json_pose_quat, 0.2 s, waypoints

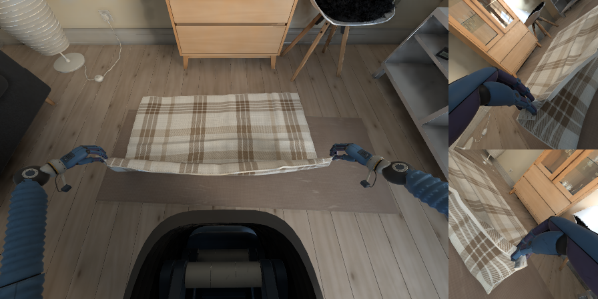R 567 -551 257, 28 16 -95, 82 47 33, 7, tips 14 29 145, 15 51 143, 5 52 141, -11 45 137. L 569 592 256, 34 -23 -91, -76 51 -41, 8, tips 13 -22 145, 22 -45 143, 5 -45 143, -11 -43 137. Camera 275 -2 982, 42 -1 -91, -1 -100 0
{"right": {"position": [0.567, -0.551, 0.257], "rotation": [0.084, 0.493, 0.854, 0.142], "gripper": 0.007, "thumb": [0.014, 0.029, 0.145], "index": [0.015, 0.051, 0.143], "middle": [0.005, 0.052, 0.141], "ring": [-0.011, 0.045, 0.137]}, "left": {"position": [0.569, 0.592, 0.256], "rotation": [0.098, -0.459, 0.864, -0.183], "gripper": 0.008, "thumb": [0.013, -0.022, 0.145], "index": [0.022, -0.045, 0.143], "middle": [0.005, -0.045, 0.143], "ring": [-0.011, -0.043, 0.137]}}

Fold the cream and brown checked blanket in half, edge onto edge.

{"right": {"position": [0.522, -0.552, 0.214], "rotation": [0.079, 0.494, 0.855, 0.135], "gripper": 0.000, "thumb": [0.017, 0.066, 0.138], "index": [0.018, 0.029, 0.132], "middle": [0.005, 0.043, 0.137], "ring": [-0.011, 0.046, 0.137]}, "left": {"position": [0.523, 0.593, 0.212], "rotation": [0.092, -0.456, 0.868, -0.176], "gripper": 0.000, "thumb": [0.017, -0.062, 0.140], "index": [0.017, -0.025, 0.132], "middle": [0.005, -0.035, 0.136], "ring": [-0.010, -0.039, 0.135]}}
